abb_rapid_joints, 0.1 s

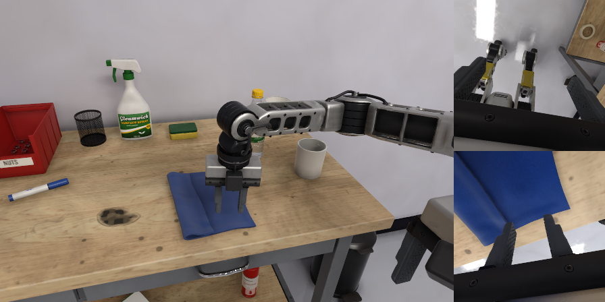R joints 59 69 -52 86 -102 95 -66, 454 -449 958, 4 -1 -100, -98 19 -4, 39. L joints 106 3 -81 95 -73 98 -86, 335 -65 1111, 0 0 -100, 0 -100 0, 110. Torso joints 433. Camera 596 43 1407, -22 -83 -51, -97 25 2
T_ROB_R: MoveAbsJ [59.1,68.5,-52.5,86.0,-102.4,95.3,-65.9], vmax, fine, tool0;
T_ROB_R: g_MoveTo 38.5;
T_ROB_L: MoveAbsJ [105.9,3.2,-80.7,94.7,-73.2,98.5,-86.0], vmax, fine, tool0;
T_ROB_L: g_MoveTo 110.0;
Set_torso [433.1];

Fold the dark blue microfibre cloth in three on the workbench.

T_ROB_R: MoveAbsJ [53.8,76.0,-52.6,93.3,-98.6,89.7,-79.6], vmax, fine, tool0;
